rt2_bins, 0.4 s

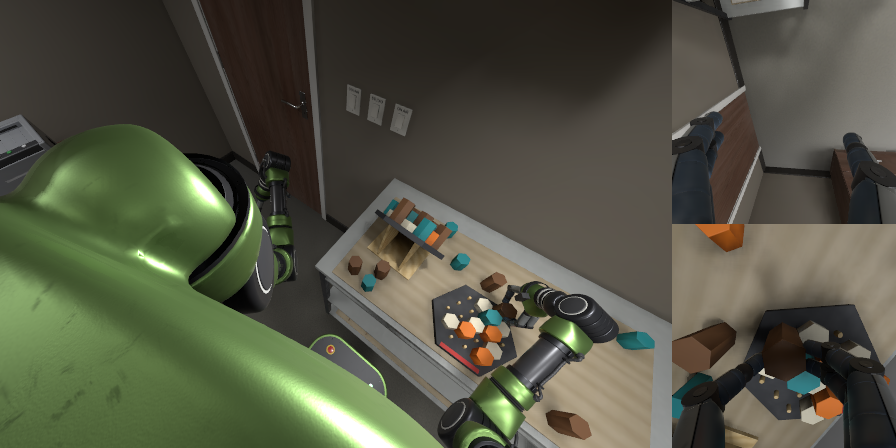R 549 -276 107, -2 -1 -100, -86 -51 2, 39, tips 0 -28 145, 12 28 146, -12 28 147. L 389 621 87, 15 19 -97, -98 18 -11, 126, tips 0 75 145, 12 -74 147, -12 -74 147. Base. Camera 88 45 849, 43 34 -84, 62 -78 0

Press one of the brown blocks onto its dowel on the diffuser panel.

0 151 111 148 129 127 113 154 128 120 129 128 135 129 128 136 129 128 128 128 128 128 128 0 128 128 128 128 128 128 128 128 128 128 128 128
